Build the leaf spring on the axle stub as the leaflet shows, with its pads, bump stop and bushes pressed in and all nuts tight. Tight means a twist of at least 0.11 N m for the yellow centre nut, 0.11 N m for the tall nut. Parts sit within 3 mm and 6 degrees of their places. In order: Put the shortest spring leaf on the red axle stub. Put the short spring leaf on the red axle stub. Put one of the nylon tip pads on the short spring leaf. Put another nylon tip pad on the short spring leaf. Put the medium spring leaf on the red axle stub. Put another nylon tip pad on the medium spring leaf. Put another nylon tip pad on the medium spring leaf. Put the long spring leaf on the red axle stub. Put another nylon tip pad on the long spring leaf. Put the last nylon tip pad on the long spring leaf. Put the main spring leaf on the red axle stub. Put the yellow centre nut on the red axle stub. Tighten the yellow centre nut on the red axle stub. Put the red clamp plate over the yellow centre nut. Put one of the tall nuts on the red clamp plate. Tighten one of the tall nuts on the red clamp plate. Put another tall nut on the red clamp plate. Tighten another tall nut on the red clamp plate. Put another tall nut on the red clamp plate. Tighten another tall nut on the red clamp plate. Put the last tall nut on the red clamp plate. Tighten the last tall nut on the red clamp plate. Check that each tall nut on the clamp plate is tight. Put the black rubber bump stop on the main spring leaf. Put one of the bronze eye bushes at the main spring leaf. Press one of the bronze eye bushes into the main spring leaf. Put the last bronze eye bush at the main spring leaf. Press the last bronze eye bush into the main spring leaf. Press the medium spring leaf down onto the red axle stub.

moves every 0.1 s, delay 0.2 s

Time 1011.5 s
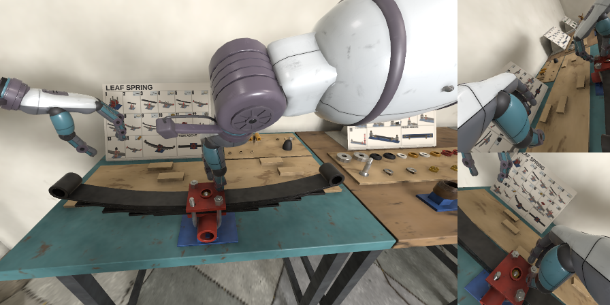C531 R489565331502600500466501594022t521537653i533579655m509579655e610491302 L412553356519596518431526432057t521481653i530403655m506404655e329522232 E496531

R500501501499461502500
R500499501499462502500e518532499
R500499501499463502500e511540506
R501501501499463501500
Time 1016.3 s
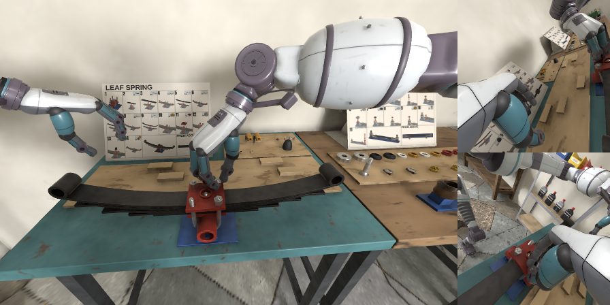C531 R489566332502600500405502469006t520542653i533570654m509568653e616502303 L412554356519596518431526432057t521481653i530403655m506404655e329522232 E496531

R500500498500537501500e507458471
R500500498501531501500t503517494i499493497m500495497
R500500498501528500500
R500501498500527500500e495475487
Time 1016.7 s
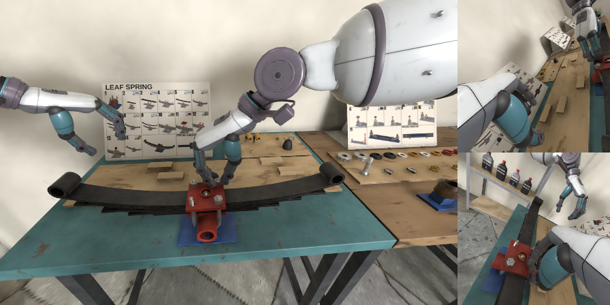C531 R489565331501600499402501518005t520543653i534570654m509568654e619489293 L412553356519596518431526432057t521481653i530403655m506404655e329522232 E496531

R499500498500527500500e498491495
R500500498500528500500e499499501
R499500499501529500500e497504506
R499500499501531500500e495512513
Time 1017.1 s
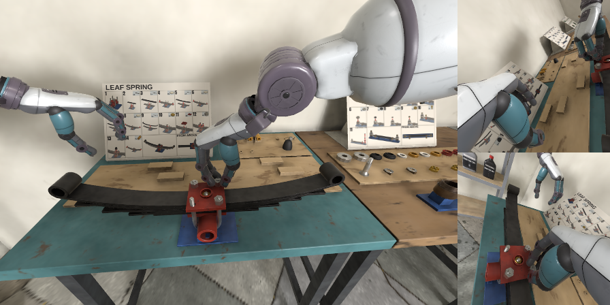C531 R489565331500600499416501555005t520544652i534570654m509569653e618478288 L412553356519597518431526432057t521481653i530403655m506404655e329521232 E496531

R498500499500535500500e491520522
R498501500500540500500e482525530
R498500500500545499500e470522534
R498500500500549499500
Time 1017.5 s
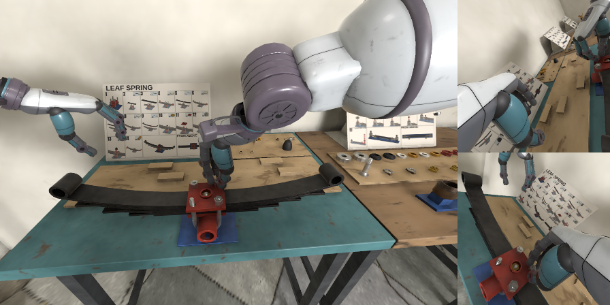C531 R489566331500600499451501587005t520544652i534571654m509569653e616484293 L412554356519597518431526432057t521481653i530403655m506404655e329522232 E496531

R498500500501551499500
R499500500501551499500e439475518
R499500501500552498500
R499501501500552498500e441484514
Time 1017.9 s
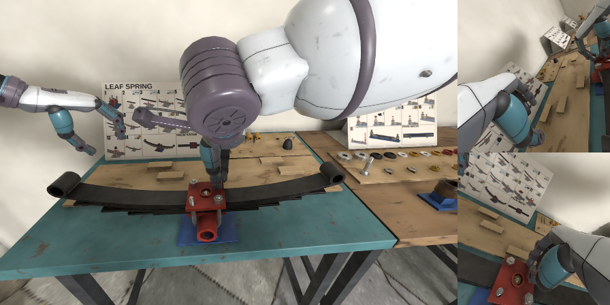C531 R489565331498600500520501598005t521544652i534571654m509569653e601485304 L412553356519597518431526432057t521481653i530403655m506404655e329522232 E496531

R499501501500552498500
R499500501500549498500e456494508
R500500501500533499500
hold
